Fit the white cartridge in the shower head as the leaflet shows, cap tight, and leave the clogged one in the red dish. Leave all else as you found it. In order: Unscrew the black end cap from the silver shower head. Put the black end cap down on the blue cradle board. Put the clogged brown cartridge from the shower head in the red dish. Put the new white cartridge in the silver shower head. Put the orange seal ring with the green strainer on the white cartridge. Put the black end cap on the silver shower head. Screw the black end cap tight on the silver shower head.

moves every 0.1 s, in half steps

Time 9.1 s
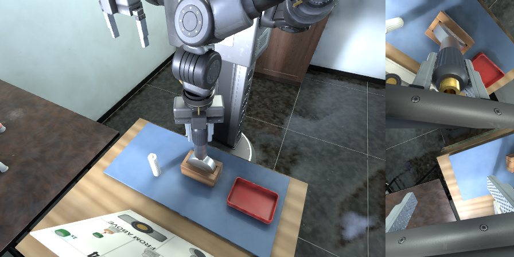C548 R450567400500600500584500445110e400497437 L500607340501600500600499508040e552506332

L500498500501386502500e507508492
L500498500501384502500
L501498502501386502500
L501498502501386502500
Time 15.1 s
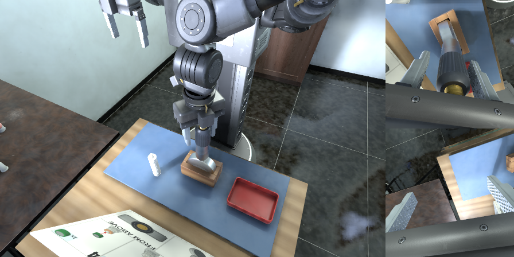C548 R450567400500600500584500445110e400497437 L500606340500600500592500539060e553505332

L500500500500514500500
hold
hold
L500500500500498500460
L501500502500500500460
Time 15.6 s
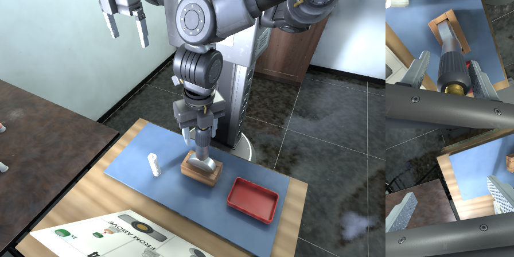C548 R450567400500600500584500445110e400497437 L500606339500600500593500537059e553505332

L501498502500500500460
L500498500500500500460
L499500498500500500460
L497500499500500500490
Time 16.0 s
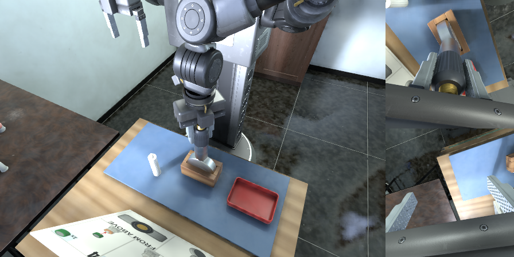C548 R450567400500600500584500445110e400497437 L500606340500600500593500537040e553505332

L499500498500492500490
L500500500500456500490
L500500500498416501500
L500500500498394501500
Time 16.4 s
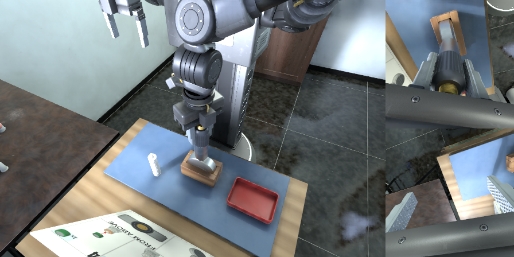C548 R450567400500600500584500445110e400497437 L500606340500600500579500562039e554506332

L500500500500388500500
L500500500500388500500e504506494
L500500500500388500500
L501500502500390500500
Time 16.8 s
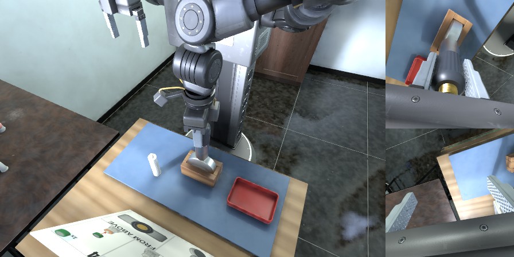C548 R450567400500600500584500445110e400497437 L500606339500600500512500599039e554508330

L499500503500388500500
L499500503500388500500e503506497
L500500500501388502500
L501500502501390502500
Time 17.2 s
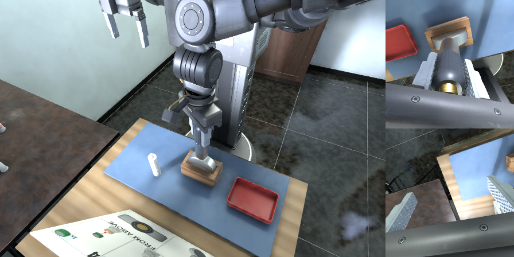C548 R450567400500600500584500445110e400497437 L500606339500600500438500578039e555510329

L499500503500390500500
L498500501500388500500e500506496
L498500501501388502500
L499500503501388502500
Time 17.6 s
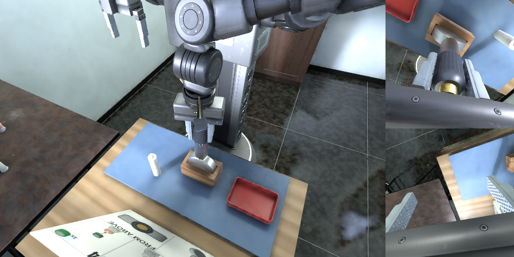C548 R450567400500600500584500445110e400497437 L500606339501600500401501511039e555512328

L499500503501390502500e505510496
L496500502501390502500
L496500502501388502500
L496500502501388502500e504510494
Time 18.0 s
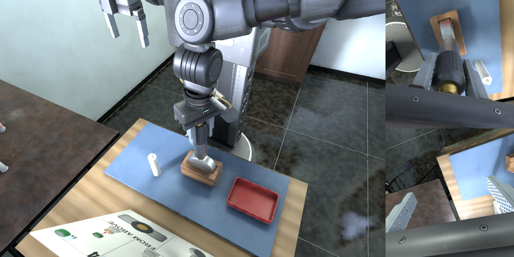C548 R450567400500600500584500445110e400497437 L500606339501600499422500438039e555514327

L496500502501388502500
L496500502501390502500
L498500501499390503500e506508495
L498500501499388503500
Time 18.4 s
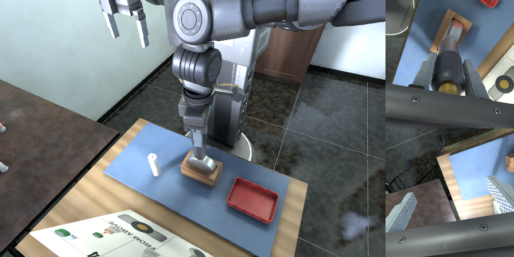C548 R450567400500600500584500445110e400497437 L500606340501600500488500401039e555516326

L498500501500394504500
L497500499502430504500
hold
hold
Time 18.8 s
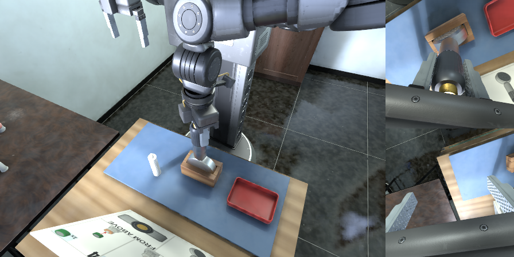C548 R450567400500600500584500445110e400497437 L500606340501600500537499407039e555517326

hold
L497502499499500503520
hold
hold
L500500500
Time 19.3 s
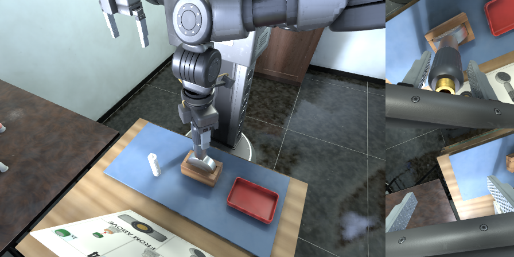C548 R450567400500600500584500445110e400497437 L500606339501600500538499407059e555517325

L501498502501508502500
L501498502501544502500e503494503
L500500500500584500500
L500500500500606500500e498490505
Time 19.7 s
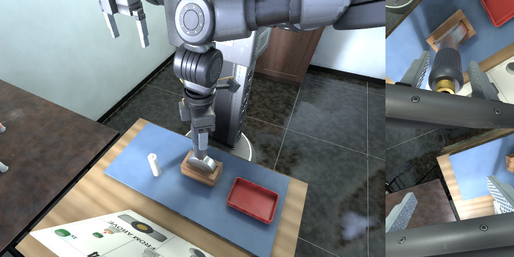C548 R450567400500600500584500445110e400497437 L500606340500600500510500400059e556517326

L500500500500612500500
L500500500500610500500e500488504
L500500500500612500500
L500498500500612500500
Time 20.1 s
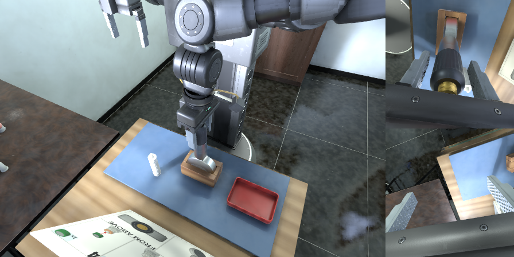C548 R450567400500600500584500445110e400497437 L500606339500600500437500423059e556515327

L500498500500612500500e499488507
L500500500500612500500
L501500502500612500500
L501500502500610500500e498490505
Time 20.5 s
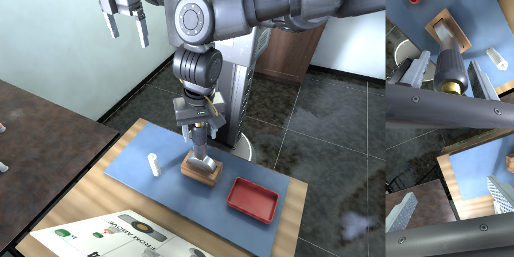C548 R450567400500600500584500445110e400497437 L500606340500600500400500491059e555513328

L500500500500610500500
L500500500500612500500
L500500500500612500500e500488504
L500500500501612502500
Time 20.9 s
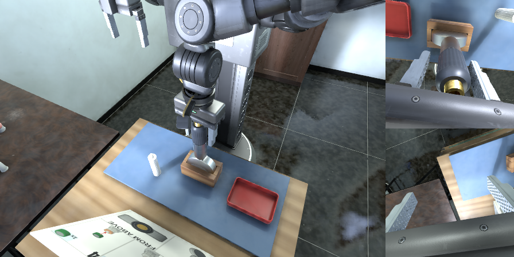C548 R450567400500600500584500445110e400497437 L500606340501600500423500564059e555511329

L500500500501610502500
L500500500500610500500e498488505
L500498500500612500500
L500498500500612500500
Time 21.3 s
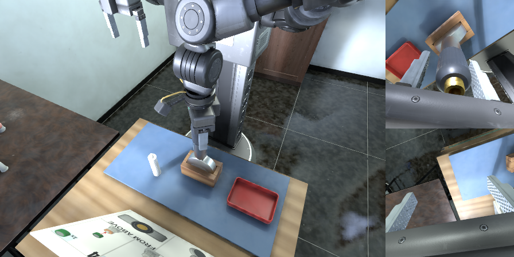C548 R450567400500600500584500445110e400497437 L500606340500600500491500600059e554509330

L500500500500610500500
L500500500500612500500e497488508
L500500500500610500500
L500500500500612500500
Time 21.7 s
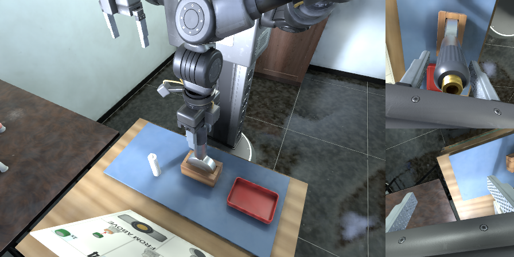C548 R450567400500600500584500445110e400497437 L500606339500600500564500577059e554507331

L501500502500606500500e499488507
L500500500500568500500
L500500500500526500500
hold
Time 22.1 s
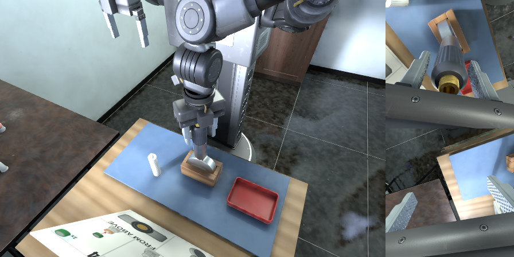C548 R450567400500600500584500445110e400497437 L500606340500600500593500537059e553505332

hold
L500498500500500500500
hold
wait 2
L500500500500500500460
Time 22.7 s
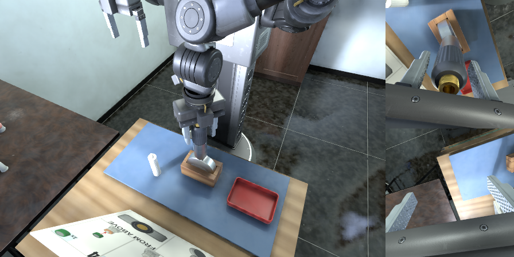C548 R450567400500600500584500445110e400497437 L500606340500600500593500537059e553505332

L500500500500500500460
L501500502500500500460
L501500502500500500460
L500500500501492502500
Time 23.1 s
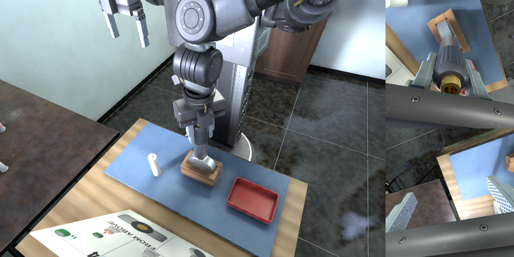C548 R450567400500600500584500445110e400497437 L500606340501600500593500537040e553505332

L500500500501456502500
L500500500500416500500
L498500501500394500500
L500500500500390500500e504508494
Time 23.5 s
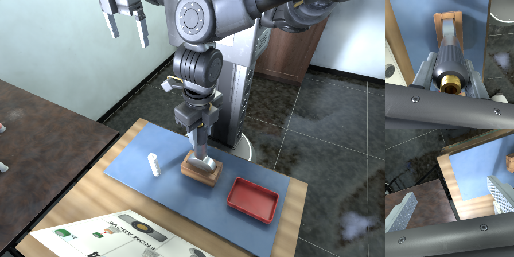C548 R450567400500600500584500445110e400497437 L500606340501600500565500576039e554507331

L500500500501388502500
L500500500501388502500
L500500500500388500500e504508494
L498500501500388500500
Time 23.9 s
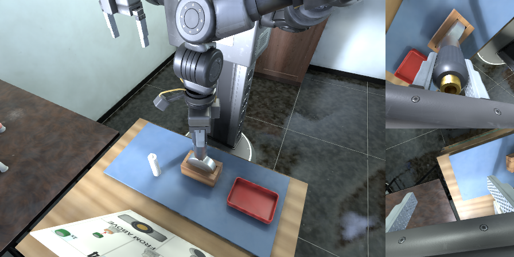C548 R450567400500600500584500445110e400497437 L500606339500600500493500600039e554509330

L498500501501388502500
L499500503501388502500e506510495
L501500502501388502500
L501500502501388502500
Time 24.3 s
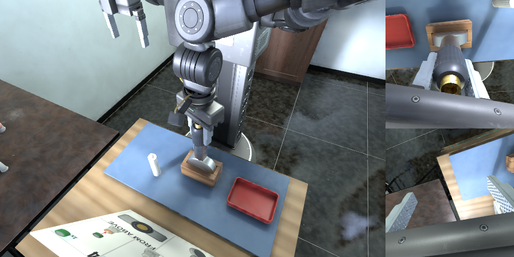C548 R450567400500600500584500445110e400497437 L500606340501600499424501565039e555510329

L498500501501388502500
L498500501501388502500e502508495
L498500501501388502500
L498500501501388502500
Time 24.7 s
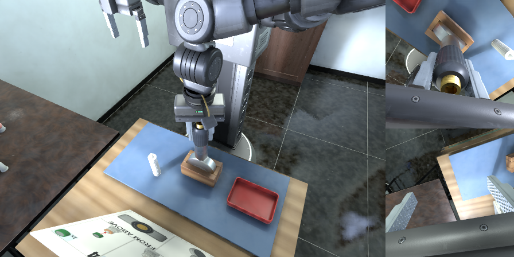C548 R450567400500600500584500445110e400497437 L500606340501600499400501502039e555512328

L498500501501388502500e505510496
L498500501501388502500
L498500501501390502500
L498500501499388503500e506510495
